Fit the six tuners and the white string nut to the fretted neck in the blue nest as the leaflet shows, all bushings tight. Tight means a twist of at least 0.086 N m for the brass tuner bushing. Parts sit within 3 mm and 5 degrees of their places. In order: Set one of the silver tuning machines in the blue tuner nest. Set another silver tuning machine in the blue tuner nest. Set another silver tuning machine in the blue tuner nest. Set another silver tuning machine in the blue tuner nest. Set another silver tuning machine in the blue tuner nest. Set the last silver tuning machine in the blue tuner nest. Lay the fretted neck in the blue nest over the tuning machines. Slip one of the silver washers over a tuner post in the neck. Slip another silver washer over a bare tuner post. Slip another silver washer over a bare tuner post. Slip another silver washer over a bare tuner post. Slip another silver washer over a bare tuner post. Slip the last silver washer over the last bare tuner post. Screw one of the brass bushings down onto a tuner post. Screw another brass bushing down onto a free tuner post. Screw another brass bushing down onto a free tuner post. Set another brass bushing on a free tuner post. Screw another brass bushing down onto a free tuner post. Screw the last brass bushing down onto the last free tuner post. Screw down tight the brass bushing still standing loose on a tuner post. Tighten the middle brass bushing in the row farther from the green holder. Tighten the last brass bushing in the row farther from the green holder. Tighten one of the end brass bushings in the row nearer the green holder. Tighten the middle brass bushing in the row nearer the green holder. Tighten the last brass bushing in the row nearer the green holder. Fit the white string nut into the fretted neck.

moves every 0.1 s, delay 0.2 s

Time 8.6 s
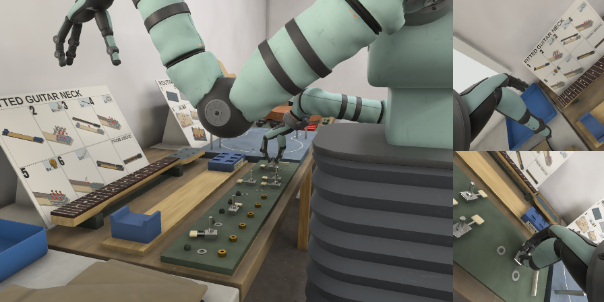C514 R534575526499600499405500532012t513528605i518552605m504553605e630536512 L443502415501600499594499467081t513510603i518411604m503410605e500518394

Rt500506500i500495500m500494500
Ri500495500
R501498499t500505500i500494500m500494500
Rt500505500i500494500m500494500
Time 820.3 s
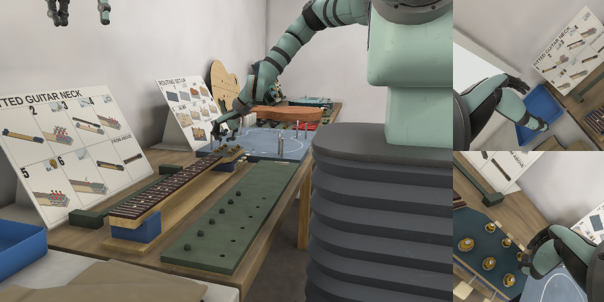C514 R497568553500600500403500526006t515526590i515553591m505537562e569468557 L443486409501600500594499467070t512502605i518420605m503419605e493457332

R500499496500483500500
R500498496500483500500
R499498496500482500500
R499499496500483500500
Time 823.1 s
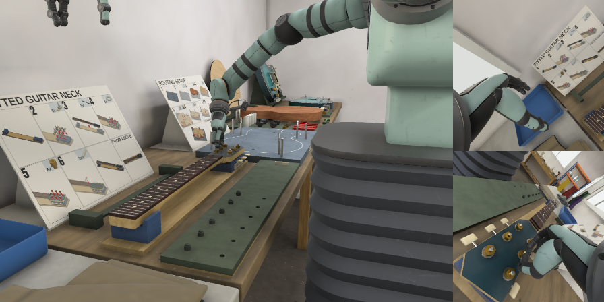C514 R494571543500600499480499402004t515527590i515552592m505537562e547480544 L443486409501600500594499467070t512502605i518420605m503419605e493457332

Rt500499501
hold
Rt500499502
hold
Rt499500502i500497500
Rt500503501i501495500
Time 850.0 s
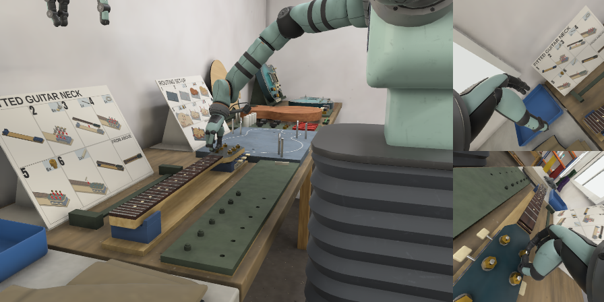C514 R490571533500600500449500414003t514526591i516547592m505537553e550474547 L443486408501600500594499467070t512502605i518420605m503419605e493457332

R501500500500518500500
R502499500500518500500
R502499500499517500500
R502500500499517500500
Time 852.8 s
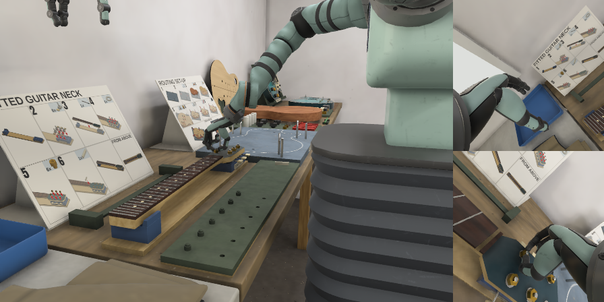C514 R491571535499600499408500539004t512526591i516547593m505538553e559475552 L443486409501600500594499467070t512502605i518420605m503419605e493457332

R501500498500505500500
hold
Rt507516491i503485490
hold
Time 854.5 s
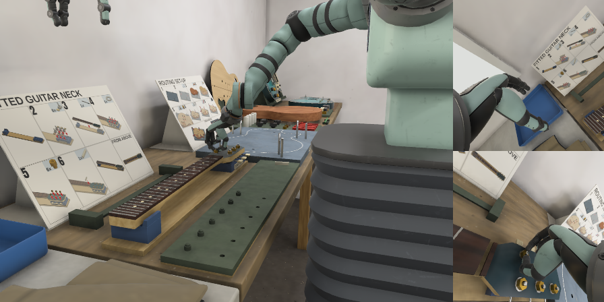C514 R491571535500600500425500566004t512526591i516547593m505538553e556477550 L443486409501600500594499467070t512502605i518420605m503419605e493457332

Rt500498500
Rt500497500i500502500
Rt499497500i499502500
Rt499496500i499504500
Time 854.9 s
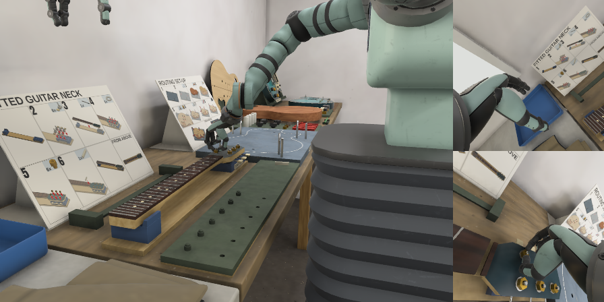C514 R491572535500600500425500567006t512525591i516549593m505538553e555477550 L443486409501600500594499467070t512502605i518420605m503419605e493457332

Rt500498500
Rt501501500i499504499m500499504
Rt503502500m500500505
R501498500t503502500m500500505
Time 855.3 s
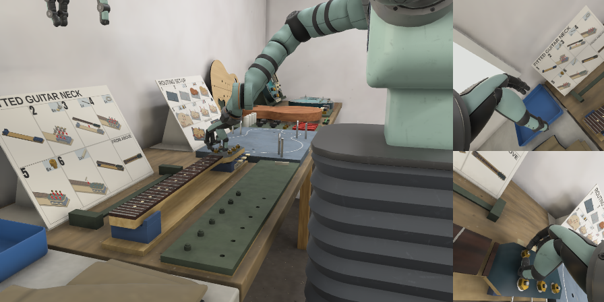C514 R491572535500600500426500567011t511522591i515552593m505538553e555477550 L443486408501600500594499467070t512502605i518420605m503419605e493457332

Rm500500505
Rt501501500m500499504
Rm500499504
R501498500500499501500i500499500m500500502
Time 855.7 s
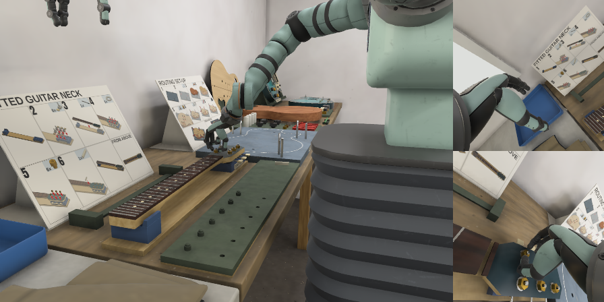C514 R491572535500600500426500567010t514524591i515554592m505538559e555477550 L443486408501600500594499467070t512502605i518420605m503419605e493457332

R501496500500498501500m500500501
R501493500500496500500m500500501
R502491500500494500500
R503492499500492500500
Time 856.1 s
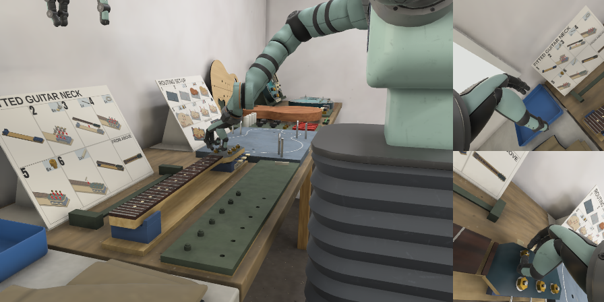C514 R491571535499600500424499565008t514524591i515554592m505537562e556476551 L443486409501600500594499467070t512502605i518420605m503419605e493457332

R503493498500490500500
R505494497500488500500
R508496497500486500500
R509498497500484500500e508494504
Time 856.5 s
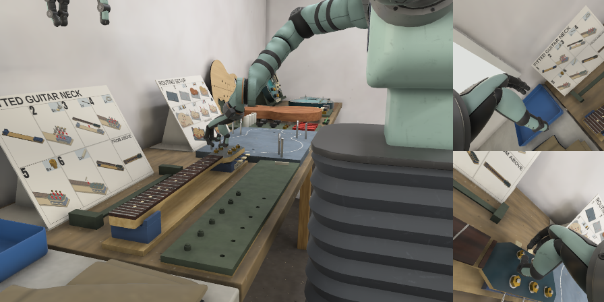C514 R492568534499600500416499554008t514525591i515554592m505537562e560473553 L443486408501600500594499467070t512502605i518420605m503419605e493457332

R510499497499483500500e508493504
R510499497499483500500
R509499496500483500500
R509498496500484500500
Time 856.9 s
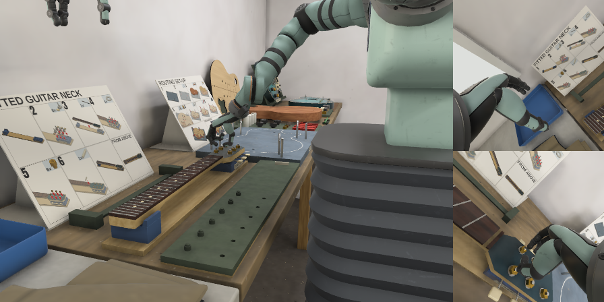C514 R496568533499600500405499532008t514525591i515554592m505537562e564471555 L443486409501600500594499467070t512502605i518420605m503419605e493457332

R509499497500484500500
R508500497500485500500
R507500497499487500500
R505502498499490500500
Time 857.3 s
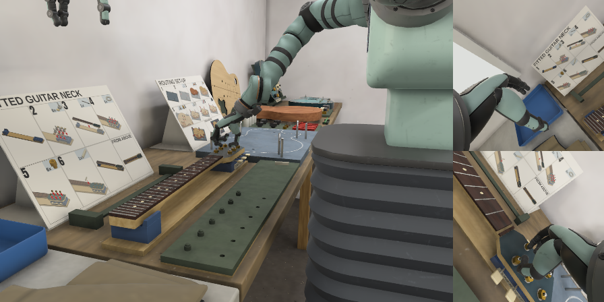C514 R499568531499600500400499507008t514525591i515554592m505537562e568469556 L443486409501600500594499467070t512502605i518420605m503419605e493457332

R503504499500494500500
R502504499500497500500
R502504499
R501504499500499500500
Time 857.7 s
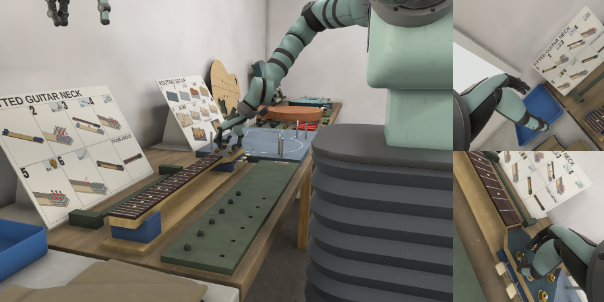C514 R501570531499600499400499493008t514525591i515554592m505537562e568470556 L443486409501600500594499467070t512502605i518420605m503419605e493457332

R500502500
R501501500
hold
hold
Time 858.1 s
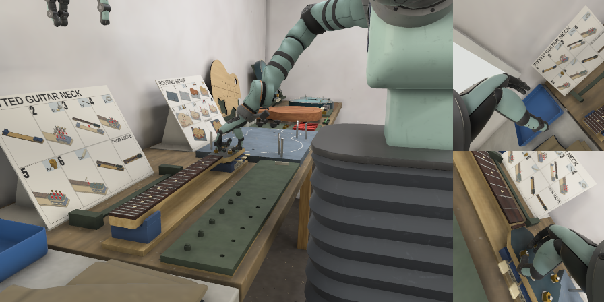C514 R501571531500600499400499492008t514525591i515554592m505537562e568472556 L443486409501600500594499467070t512502605i518420605m503419605e493457332

hold
Rt501504500i501495500
hold
Rt500504500i500495500
Rt500498500i501495500
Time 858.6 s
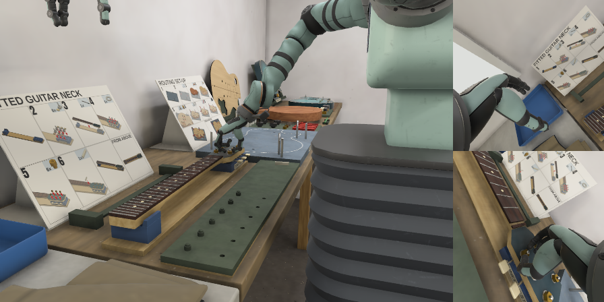C514 R501572531500600499400499492005t515526591i515550592m505537562e568472556 L443486409501600500594499467070t512502605i518420605m503419605e493457332

R500499499t500499499i500499499
Rt500505497i501494496m500500499
Rt501512494i502490493m500500497
Rt502515492i503487492
Rm500500497
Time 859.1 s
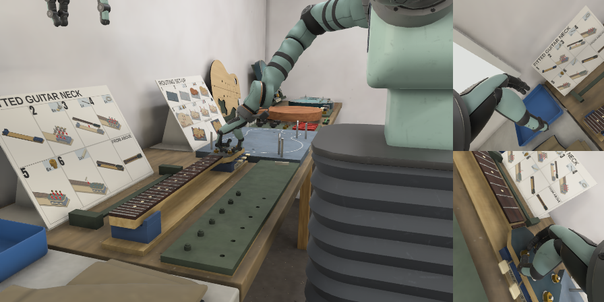C514 R501572531500600499400500492004t514526590i515548591m505537562e568472556 L443486409501600500594499467070t512502605i518420605m503419605e493457332

Rt502516492i502486492m500500497
hold
Rm500500497
Ri503486491
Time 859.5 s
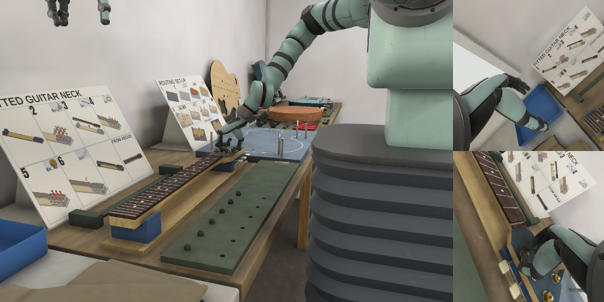C514 R501572531499600499400499492003t514526590i515548592m505537558e568472556 L443486409501600500594499467070t512502605i518420605m503419605e493457332

R501499500500502500500
R501499500500506500500m500500498
R501499500500509500500
R501499500500512500500e498503499
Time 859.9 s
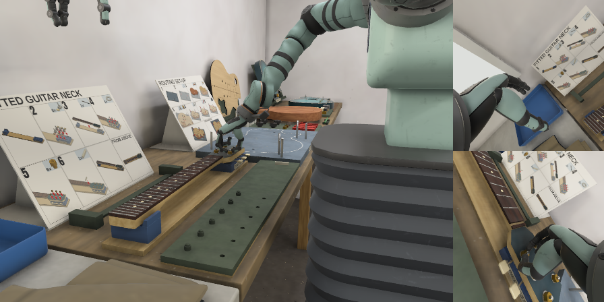C514 R501572531500600499400500495003t514526591i516547592m506537556e568472556 L443486409501600500594499467070t512502605i518420605m503419605e493457332

R501499500500514500500m500501498e498503499
R502499500500514500500e498505499
R502499499500514500500e498505499
R501499499500514500500e497506498
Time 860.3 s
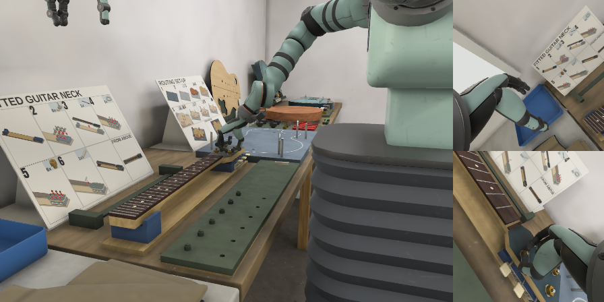C514 R501572531500600499401500514003t514527591i516548592m506537553e568474556 L443486408501600500594499467070t512502605i518420605m503419605e493457332

R501499499501514500500e496506498
R502499499501514500500e495506498
R502499499500514500500e495505498
R501499499500514500500e494505497
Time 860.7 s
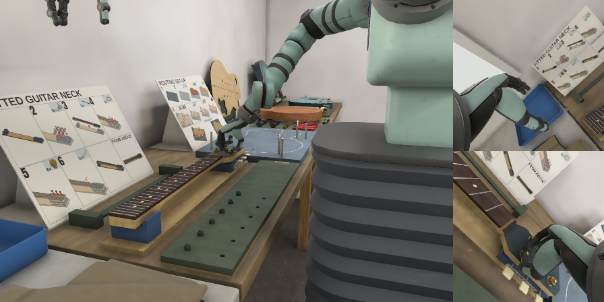C514 R501571531499600500406500535003t514527591i516548592m506538553e567476556 L443486409501600500594499467070t512502605i518420605m503419605e493457332

R501499499500514500500e494505497
R502499499500514500500e493505497
R501499499500513500500
R501499499500510500500
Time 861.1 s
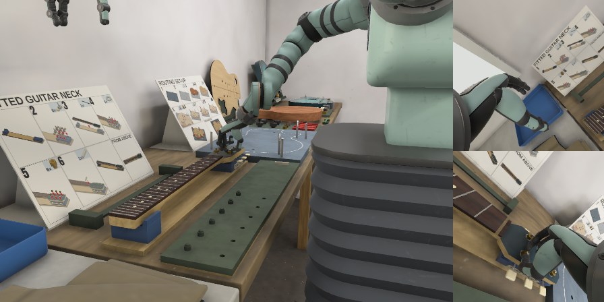C514 R501571531499600500416500555003t514527591i516548592m506538553e564478554 L443486409501600500594499467070t512502605i518420605m503419605e493457332

R501499499500507500500
hold
hold
R501499499500503500500
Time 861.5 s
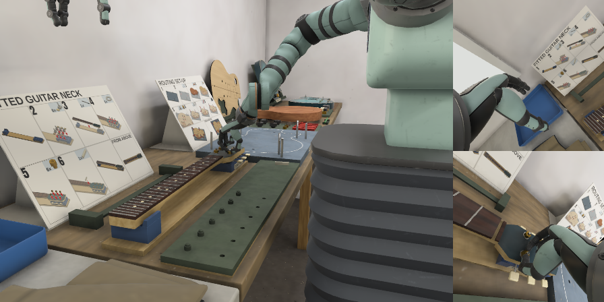C514 R501571531499600500424500565003t513527591i516548592m506538553e563479554 L443486409501600500594499467070t512502605i518420605m503419605e493457332

R501499499500507500500
R502499499500509500500
R502499499500511500500
R502499499500512500500
